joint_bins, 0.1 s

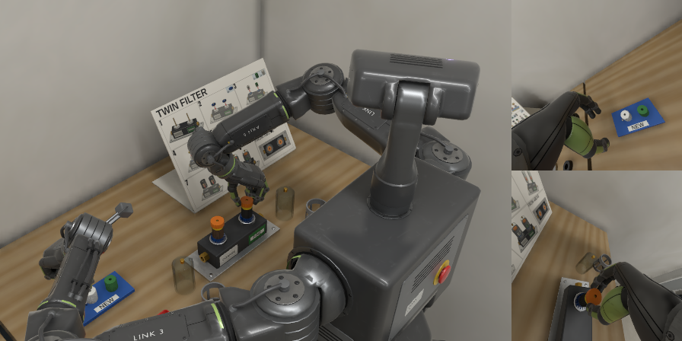R joints 97 13 -115 81 -79 105 -1, 461 -133 946, 0 0 -100, -41 -91 0, 25, tips 15 26 124, 24 65 125, 6 66 125, -10 43 56, -22 42 51. L joints 87 63 -95 108 53 -64 65, 527 305 970, 0 0 -100, -99 -17 0, 47, tips 15 -16 124, 24 -78 125, 6 -77 125, -10 -40 66, -22 -39 60. Torso joints 456. Base. Camera -261 610 1862, 53 -57 -62, -73 -69 1

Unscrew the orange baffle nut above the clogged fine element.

133 132 124 148 108 119 104 28 128 128 128 128 128 128 128 128 128 128 128 128 128 128 128 128 128 128 128 128 128 128 125 128 128 128 128 128 128 128 128 128 128 128 128 128 128 128 128 128 128 128
